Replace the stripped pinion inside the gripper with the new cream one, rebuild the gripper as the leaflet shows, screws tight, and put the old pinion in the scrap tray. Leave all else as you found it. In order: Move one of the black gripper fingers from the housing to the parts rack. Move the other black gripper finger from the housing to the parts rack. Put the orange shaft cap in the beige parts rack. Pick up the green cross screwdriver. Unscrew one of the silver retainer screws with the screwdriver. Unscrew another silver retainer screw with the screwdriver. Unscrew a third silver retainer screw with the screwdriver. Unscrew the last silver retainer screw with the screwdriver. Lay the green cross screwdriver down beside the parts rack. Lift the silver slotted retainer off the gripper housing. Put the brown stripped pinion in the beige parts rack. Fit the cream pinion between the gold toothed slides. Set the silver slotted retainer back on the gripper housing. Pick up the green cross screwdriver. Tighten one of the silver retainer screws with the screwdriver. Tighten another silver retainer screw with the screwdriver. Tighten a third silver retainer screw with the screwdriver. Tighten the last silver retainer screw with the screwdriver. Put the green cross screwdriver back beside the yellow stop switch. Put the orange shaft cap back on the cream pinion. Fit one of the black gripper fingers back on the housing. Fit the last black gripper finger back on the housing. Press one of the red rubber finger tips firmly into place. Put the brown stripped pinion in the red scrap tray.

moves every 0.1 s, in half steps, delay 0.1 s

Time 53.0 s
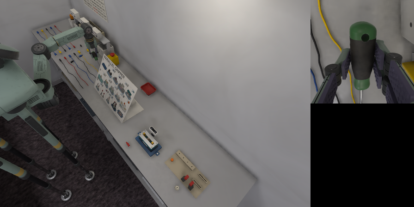C554 R376752563501600500587500549032e314698497

R499416498
R498420492
R494428485
R488438472e485474486
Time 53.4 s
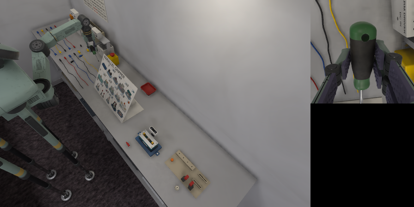C554 R376736562501600500587500549032e316690496

R483450457
R475464437500502500500
R468474420
R464486406
